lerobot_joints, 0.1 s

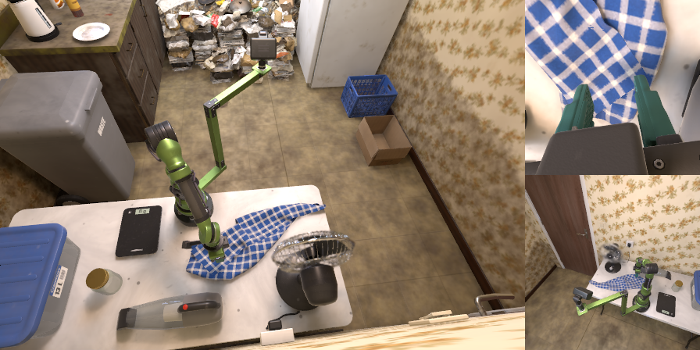R joints -14 -1 -34 132 -15 57 -92, 258 -94 864, 1 1 -100, 83 -56 0, 42. Camera 534 -223 1819, -32 44 -84, 78 62 3
{"j1.pos": -14.1, "j2.pos": -0.9, "j3.pos": -34.4, "j4.pos": 132.2, "j5.pos": -14.8, "j6.pos": 56.6, "j7.pos": -91.7, "grip.pos": 45}

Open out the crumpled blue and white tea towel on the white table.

{"j1.pos": -6.9, "j2.pos": 3.5, "j3.pos": -40.2, "j4.pos": 130.2, "j5.pos": -11.3, "j6.pos": 55.1, "j7.pos": -97.4, "grip.pos": 48}
